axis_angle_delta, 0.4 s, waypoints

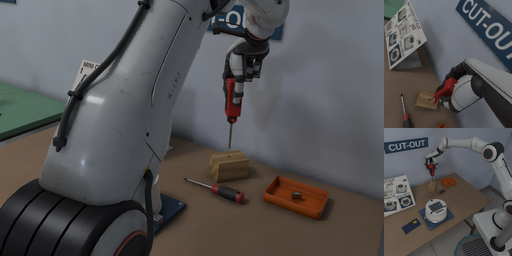R 736 380 272, -1 -1 -100, 60 80 -1, 36, tips 23 37 177, 34 95 178, 9 95 178, -14 61 80, -31 60 72. Base. Camera -40 -254 590, 64 66 -39, 73 -68 5

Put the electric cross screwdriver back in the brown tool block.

position: 0.9 0.0 -0.2; rotation: 0.55 -0.74 0.39 0.8; gripper: 2.1; thumb: 0.1 2.6 -0.7; index: -0.2 -1.3 -0.4; middle: -0.1 -1.3 -0.5; ring: 0.0 0.0 0.0; little: 0.0 0.0 0.0
base: 0.0 0.0 0.0
